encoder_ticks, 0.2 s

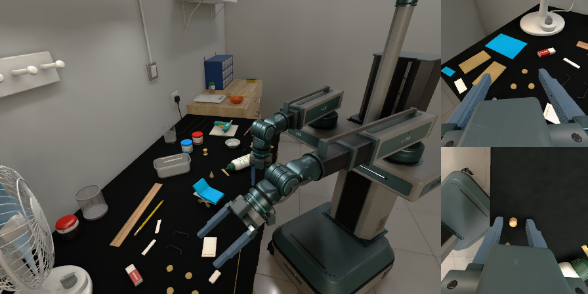R joints -12 9 23 -1 -90 -34, 473 -83 15, 0 -1 -100, 72 -69 1, 38. L joints 0 62 90 0 -30 0, 809 170 134, 87 0 -50, 0 -100 0, 80. Torso joints 515. Camera 938 509 610, -39 -78 -49, -88 47 -4
1911,9,23,2041,1023,1659,38,2048,62,90,2049,1708,2047,80,515

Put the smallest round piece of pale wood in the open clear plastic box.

1912,8,22,2042,1028,1658,10,2048,62,90,2049,1708,2047,80,515
